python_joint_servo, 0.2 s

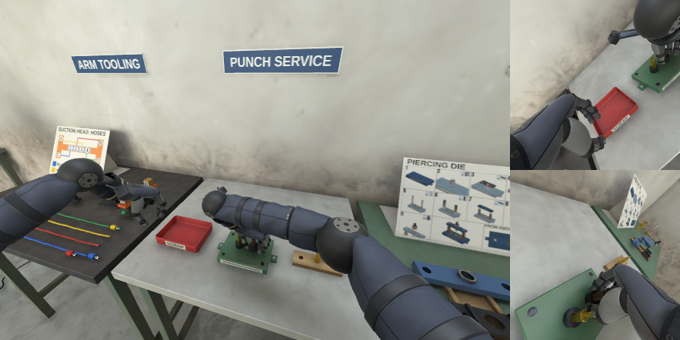R joints 85 -11 -95 54 -116 112 -43, 575 36 46, 0 0 -100, 26 -96 0, 22, tips 16 28 125, 21 64 126, 4 65 125, -13 60 122, -27 62 110. L joints 66 68 -51 102 80 -72 8, 556 340 163, 0 0 -100, -93 38 0, 30, tips 15 -24 124, 24 -70 126, 6 -69 125, -10 -40 66, -21 -39 60. Torso joints 657. Base. Camera 142 6 548, 89 5 -46, 6 -100 0
right.servo_j([1.477, -0.198, -1.655, 0.945, -2.032, 1.958, -0.750])
right.gripper.move(0.022)
right.move_thumb(0.016, 0.028, 0.125)
right.move_index(0.021, 0.064, 0.126)
right.move_middle(0.004, 0.065, 0.125)
right.move_ring(-0.013, 0.060, 0.122)
right.move_little(-0.027, 0.062, 0.110)
left.servo_j([1.155, 1.189, -0.889, 1.784, 1.393, -1.249, 0.140])
left.gripper.move(0.030)
left.move_thumb(0.015, -0.024, 0.124)
left.move_index(0.024, -0.070, 0.126)
left.move_middle(0.006, -0.069, 0.125)
left.move_ring(-0.010, -0.040, 0.066)
left.move_little(-0.021, -0.039, 0.060)
torso.move(0.657)
base.move(0.000, 0.000, 0.000)

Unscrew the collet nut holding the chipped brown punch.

right.servo_j([1.496, -0.140, -1.681, 1.079, -2.056, 1.900, -0.838])
right.gripper.move(0.005)
right.move_thumb(0.017, 0.043, 0.120)
right.move_index(0.021, 0.056, 0.123)
right.move_middle(0.004, 0.062, 0.124)
right.move_ring(-0.013, 0.059, 0.122)
right.move_little(-0.027, 0.061, 0.110)
left.servo_j([1.157, 1.188, -0.889, 1.786, 1.392, -1.251, 0.143])
left.move_index(0.024, -0.070, 0.125)
left.move_middle(0.006, -0.070, 0.125)
left.move_ring(-0.011, -0.040, 0.066)
left.move_little(-0.020, -0.039, 0.060)
